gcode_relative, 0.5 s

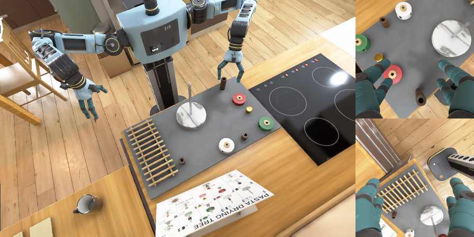R 315 -405 313, -1 1 -100, -84 55 1, 112, tips 19 -66 131, 19 66 131, -19 66 131, -19 -66 131. L 419 219 210, 38 -34 -86, -66 -75 1, 78, tips 19 46 131, 19 -48 131, -19 -48 131, -19 48 131. Base. Camera 886 -229 939, -46 14 -88, 44 89 -9

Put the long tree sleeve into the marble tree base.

T2 G91 G1 X-52.2 Y19.9 Z-24.1 A-13.9 B-13.8 C-8.3 S54.5
T2 M100 (thumb) 0.0 -7.6 0.1
T2 M100 (index) 0.0 9.2 0.1
T2 M100 (middle) 0.0 9.2 0.1
T2 M100 (ring) 0.0 -9.2 0.1
